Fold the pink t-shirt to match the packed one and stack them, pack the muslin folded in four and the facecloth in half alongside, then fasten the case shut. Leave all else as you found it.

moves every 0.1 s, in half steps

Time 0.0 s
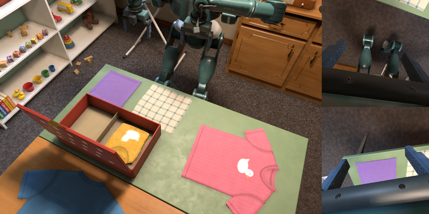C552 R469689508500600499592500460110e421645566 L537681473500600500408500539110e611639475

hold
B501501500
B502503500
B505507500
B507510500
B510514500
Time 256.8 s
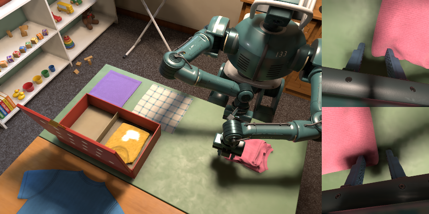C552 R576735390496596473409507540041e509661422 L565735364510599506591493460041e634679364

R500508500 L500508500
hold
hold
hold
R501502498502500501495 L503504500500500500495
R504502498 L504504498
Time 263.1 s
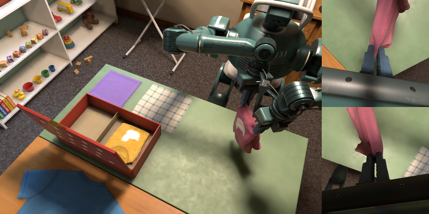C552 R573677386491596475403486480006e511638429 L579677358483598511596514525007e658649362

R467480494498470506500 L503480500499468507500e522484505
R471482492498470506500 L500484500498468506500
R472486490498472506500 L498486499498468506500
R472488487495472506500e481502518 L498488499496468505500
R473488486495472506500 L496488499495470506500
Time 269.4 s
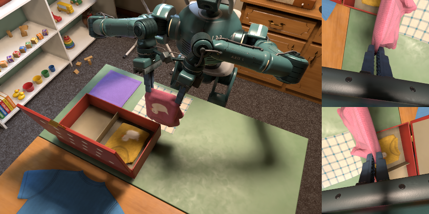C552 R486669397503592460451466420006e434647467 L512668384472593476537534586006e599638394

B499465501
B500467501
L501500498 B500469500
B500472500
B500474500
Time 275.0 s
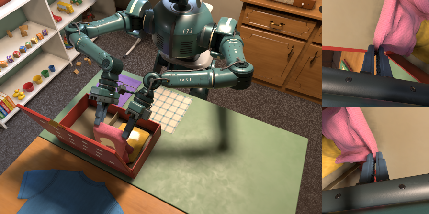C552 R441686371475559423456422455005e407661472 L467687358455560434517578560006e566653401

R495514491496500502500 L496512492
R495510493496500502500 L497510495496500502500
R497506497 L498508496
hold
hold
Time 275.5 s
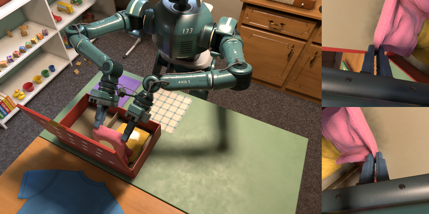C552 R440688370475557422457421456005e407663472 L466688357455558432516580558006e565654400

hold
hold
hold
hold
hold
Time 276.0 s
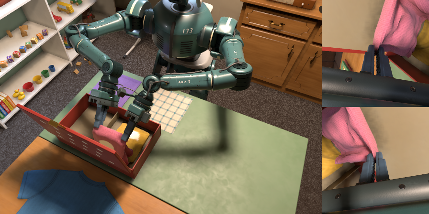C552 R440688370475557422457421456005e407663472 L466688357455558432516580558006e565654400

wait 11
R498502496 L500502497
R495504493 L497504495
R493508492 L495508491501500498500
R495510491501500498500 L495508491
R493512489503500500500 L493510489503500500500
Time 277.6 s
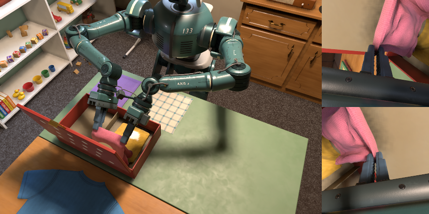C552 R439690369475558422457422455005e407664471 L465690355455559433516579559006e564654400

R493512489503500500500 L493514489503500500500
R493516489504500498500 L493516489503500500500
R496520492 L495520491501500498500
R498524493501500498500 L498524493501500498500
R498526496501500498500 L498526496503502500500
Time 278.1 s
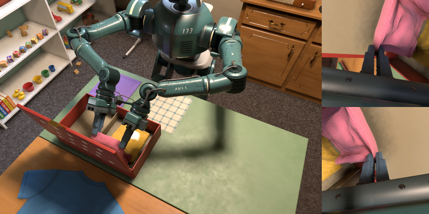C552 R438695366476560424456423453005e408666470 L464695353456561434517578560006e562657400

R500526497 L500524497503502500500
R498524499503498500500 L501524498
R498522499 L500524500501500498500
R498522499501500498500e500502500 L498520499
R500518500501500498500 L498518499501500498500
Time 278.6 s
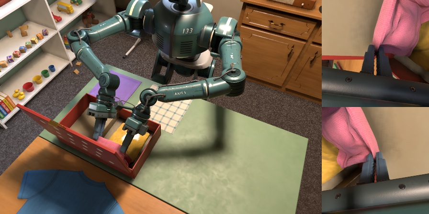C552 R438701366477562425456425452005e408668470 L464701352456562436518577562006e562660399

R500514500 L500516500503500500500
R500512500 L499512502
R500510500 L500508500
L500504500
hold
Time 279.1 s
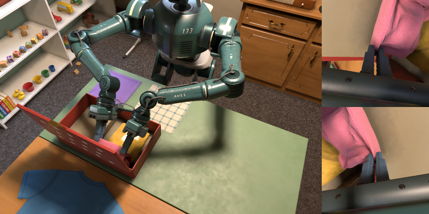C552 R438704366478562425456425451005e408669469 L463704352456563437518576563006e561662399

hold
hold
R500500503501500498500 L503500503501500498500
R502500507 L503500505
R504500508503500500500 L504500508
R503500505503500500500 L504500508501500498500
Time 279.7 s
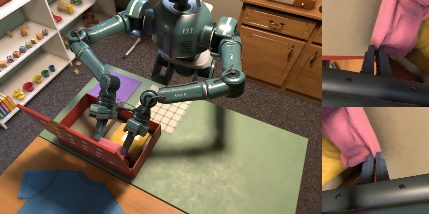C552 R438704367478563426455426450005e408669470 L464704354456564437519575563006e562662399

R505500507 L505500507e502490501
R505500509501500498500 L504500508503500500500
R505500509503500500500 L505500509503500500500
R505500509504498498500 L505500509504502498500
R506502512 L507502511
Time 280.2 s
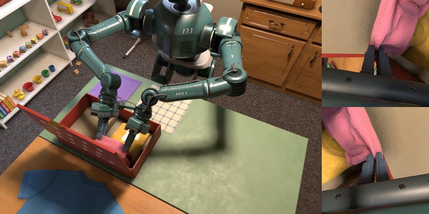C552 R440704369480565427455428448005e407668470 L465704356456566439521573565006e563660399

R506500512504500498500 L507502511503500497500
R506502512504500498500 L507502513503500497500
R507502513504498498500 L506500515504500498500
R507502516504498498500 L509500515506500499500
R509502517505498497500 L509502517507502498500
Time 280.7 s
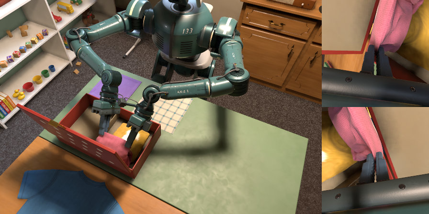C552 R442705373481568429454430445005e406668472 L467705360457569442522570568006e565660399

R511504519508498496500 L511504519507502495500
R509504520508498496500 L511504519507500495500
R509506520508498496500 L509506520508502496500
R511506522508498496500 L511506522509502495500
R511508522509498495500 L511508522509502495500
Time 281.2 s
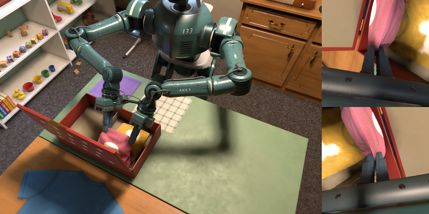C552 R444706379485574434453436439005e405668473 L470706365460575448526564572006e567659399

R510508523509498495500 L511508524509502495500
R512510523511498496500 L512510523509502495500
R512510523512498494500 L512510523512502494500
R512512523512496494500 L512514523512502494500
R512514523511496493500 L512516523512502494500e504494501
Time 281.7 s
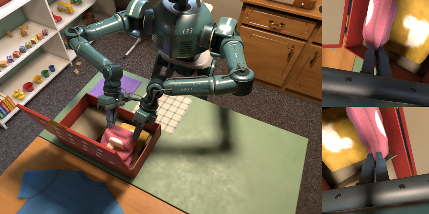C552 R448709385491581442451445432005e404668474 L473709372463582456530556577006e568659399

R512516523511498493500 L511516522512502494500e504494501
R512518523512498494500 L512516520513502493500e503502500
R511518519512496494500 L512518520512502492500
R511518519512496494500 L511518519511502493500
R509518517512498494500 L511518519512502494500
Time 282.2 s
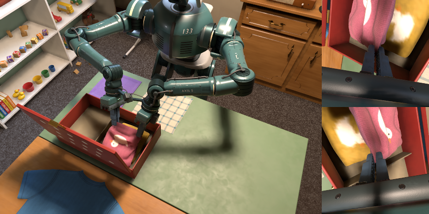C552 R451714390497587450450456425005e404669475 L476714377467588466535545582006e569659399

R509518517512498494500 L509518517512502494500
R507518516511498493500 L507518516509502495500
R506520515509498495500 L506518515509502495500
R507520513509496495500 L507518513509502495500
R508518512509496495500e501502498 L508518512509502495500
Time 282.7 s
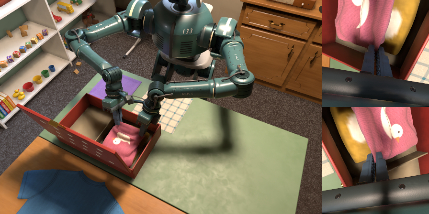C552 R453719394503591459450465420005e404671475 L478719381471592475538535585006e569662399

R507514511508498496500e501500498 L507516511509500495500
R505514509508498496500e501502498 L505514509509500495500
R504514508508498496500 L504514508508502496500
R504512508508498496500 L504512508507502498500
R504512508507498498500 L504512508507502498500
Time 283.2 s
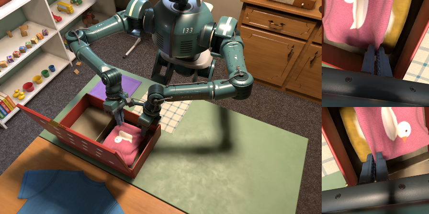C552 R454722397506594466451473417005e404672475 L480722384474595482540527587006e569663398

R502510507505498497500 L503510505505500497500
R503510505505500497500 L503510505505500497500
R502508504505500497500 L503508505505500497500
R503508505504498498500 L503508505505502497500
R502508504504498498500 L502508504504502498500
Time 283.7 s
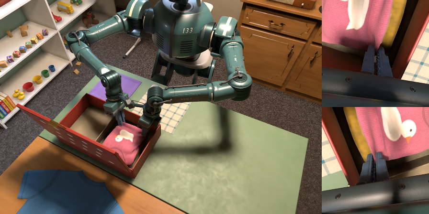C552 R455725398509595470451478416005e404673475 L481725385476596487542522588006e568665398

R502508504504500498500 L502508504504500498500
R502506504504500498500 L503506503504500498500
R502506504504498498500 L502506504504500498500
L502506501
R502504501 L502504501501500498500
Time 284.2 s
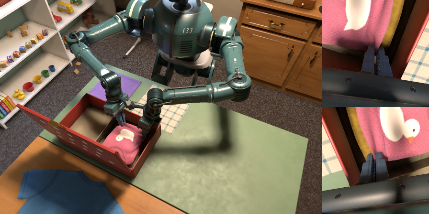C552 R455726399511596472452481415005e404674474 L481726386477597490542519589006e568666398

hold
L500502500
hold
R500500500501500498510 L500502500501500498510
R500500500504500498503 L500502500504502498500
R500500500508498496506 L500500500507502498500
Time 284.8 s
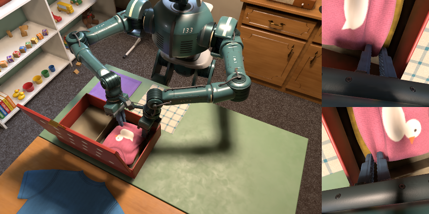C552 R455726399511596474451482414007e404674474 L481727386478597491543518589016e567666398

R500500500508498496500 L502498501508502496495
R502500501508498496508 L500498503508502496500
R502500501508498496500 L500500503508500496503
R502498501507498495504 L502500501508500496511
R500498503507498495500 L500500503508502496500
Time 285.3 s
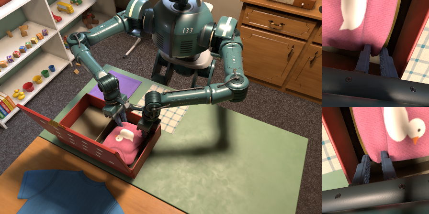C552 R455726399515597481453491412023e406674473 L481726386481598499544509589023e565667398

R502498504507498498500 L500498503505502497500
R502494504504498498500 L502494504505500497500
R503490505504500498500 L503490505
R502486507504500498500 L503486505503502497500
R502484504504498498503 L502484504504502498503
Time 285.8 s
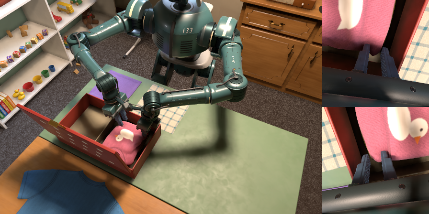C552 R456724401518597486453496412023e406674472 L482724387484599503545504589023e564666398

R500482503 L500482503
R500482503500500500500 L500482503500500500500
R500478503 L500478503
R502474501 L502474501
R502472501 L500472500
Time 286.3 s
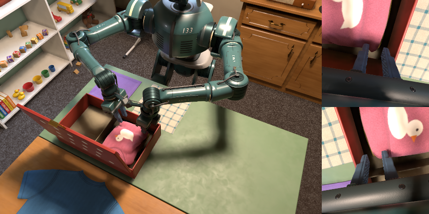C552 R456719401518597486454496411026e406671472 L482719388484599504545504589026e564664399

R502470501 L500470500
R500468500 L500466500e497480503
R500466500 L500466500e499476504
R500478500 L500480500
L500494500
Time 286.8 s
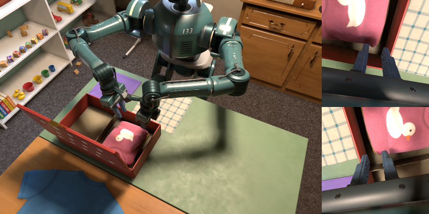C552 R456711401518597486454496411026e406668472 L482711388484599504545504589026e564659399

hold
hold
R501498506502500501500 L505496504
R501494511 L511494506500500497503
R502490514503500503500 L518490507498500496500
R503488515505500504503 L519488508499500494500
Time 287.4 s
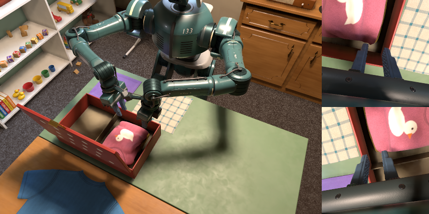C552 R456710403517598488453497412026e406667472 L484710389486599504546503589029e566659399

R507488521503498505500e499480504 L524486509499500494500
R506488525503498505500e497480507 L527486511499500494500
R505488529506500505500e498486506 L534486515499498492500
R508490532508500506500e501492498 L539490516499498492500
R512492536508498509500e500492500 L543496517499500492500
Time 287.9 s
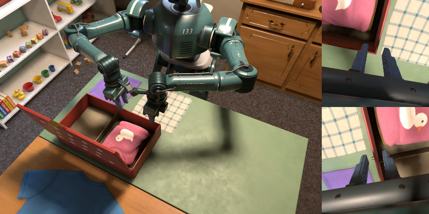C552 R458707410512599493454499411029e406663473 L492706393492600503545501589029e571656400

R514496537507498508500e502486501 L547498518499500494503
R514502537507500508503e500492503 L547504518499500494500
R515506535505500507500 L546506516498500496500
R515508535502500507500 L546510516498500496500
R515512532502500507500 L544512515498500496500
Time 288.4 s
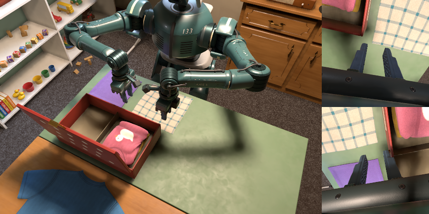C552 R462707420505600497455500411032e406662474 L505707397496600501545501589032e581655400

R513514528503500505500 L538514513499500494500
R511516524503500505500 L532514511
R508514519 L527514508500500497500
R507512516503500503500 L523512506
R504512514503500503500 L519510505
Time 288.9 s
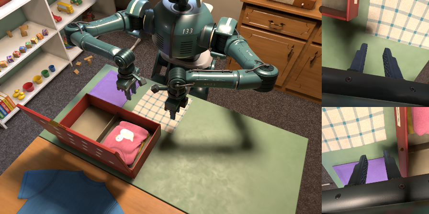C552 R465711426501600499455500411032e406662473 L513711400499600500545500589032e589657401

R504510511 L515510504500500497500
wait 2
R500500500 L500500500
hold
R502500501
R503502503499500502500 L502502504
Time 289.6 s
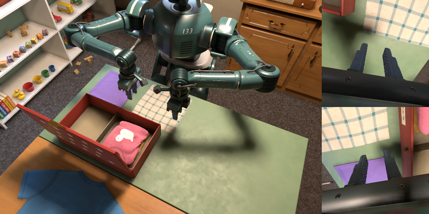C552 R466712428500600500455500411032e406663473 L515712401500600500545500589032e590657401

R505504507 L502504510
R508504509 L503504512
R508506512 L504504514500502500500
R510508513 L506506515e506496502
R512510514 L506510518e506494502
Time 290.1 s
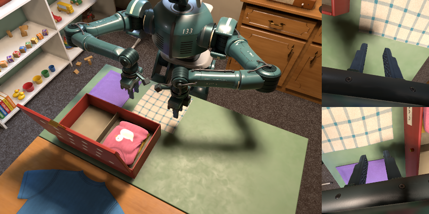C552 R468714430500600499455499411032e406663473 L516713404500600500546500589032e591657402

R513512516 L507512521e507500501
R513514518 L508514525
R515518520500502500500 L507516526
R517520521 L507518526
R517522521 L508520525
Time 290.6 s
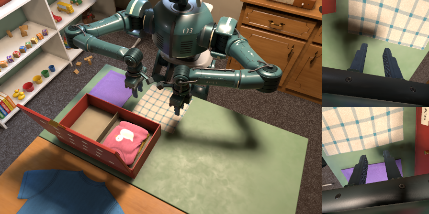C552 R472718435500600500454499411032e406664472 L518717410500600500546500589032e592658402

R515522520 L508522525500502500500
R515524517 L507526523
R513528516501502498503 L505528522500502500503
R508528512 L505526517
R507528511 L504528514
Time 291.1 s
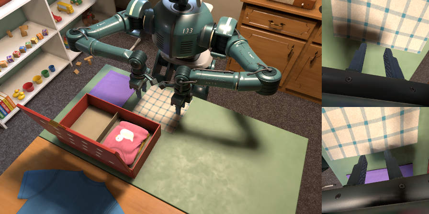C552 R475725440500600500453500412035e407668471 L520724416500600500547500588035e592661401

R507528508 L504528511
R505528507 L502528510
R503526505 L501526508
R502526504 L501524506
R502522501 L502522504
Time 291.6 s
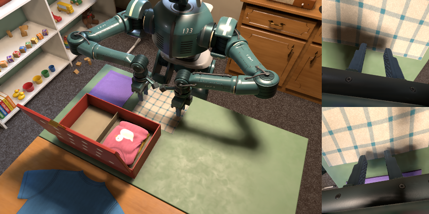C552 R476732442500600500453500412035e407672471 L520731418500600500547500588035e592665401

R502520501 L500520503
R502516501 L500518503e501502498
R502514501 L499516502
R500512500 L499512502
R500512500 L500510500
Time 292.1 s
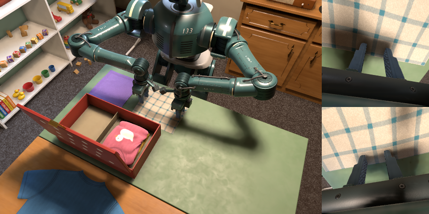C552 R477736442500600500453500411035e407674470 L520736419500600500547500588035e591667400

hold
hold
R500502500500500500497 L500502500502500501497
R500502500500500500496 L500502500502500501496
L500502500500500500500
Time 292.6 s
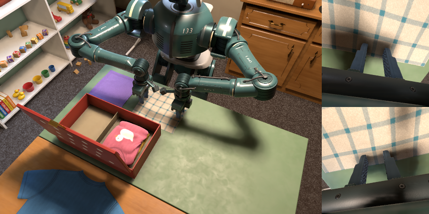C552 R477737442500600500453500412031e407675470 L520737419500600500547500588031e592667400

R500502500502500501503 L500502500500500500503
hold
R500502500500500500500
hold
hold
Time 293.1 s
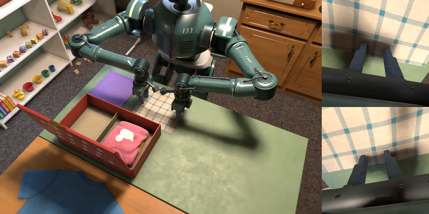C552 R477737442500600500453500411034e408675470 L520737419500600500547500588034e592667400

R502502501500500500495 L501502498500500500495
hold
R500502500
hold
R500502500501500498496 L502502501501500498496
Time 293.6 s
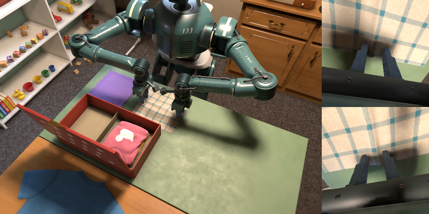C552 R477737442500600500454500411029e408675470 L520737419499600500547500588029e592667400

hold
R500502500500500500500 L500502500
hold
R500502500500500500496 L500502500500500500496
hold
